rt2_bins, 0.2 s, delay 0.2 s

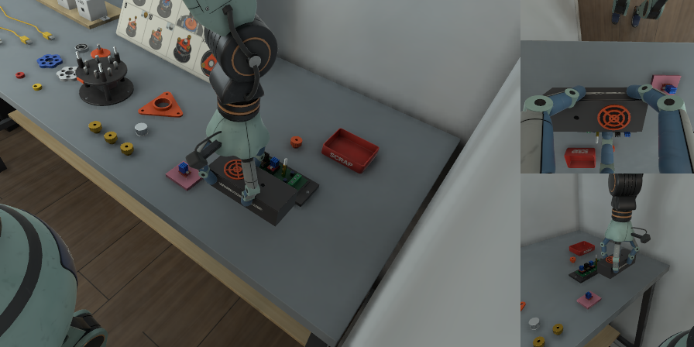R 373 -137 87, 1 0 -100, 39 92 1, 73, tips 0 -44 146, 37 19 146, -41 24 147. Base. Camera 65 -444 565, 53 44 -73, 69 -72 7

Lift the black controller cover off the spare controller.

0 128 128 116 128 128 128 151 128 128 128 128 128 128 128 128 128 128 128 128
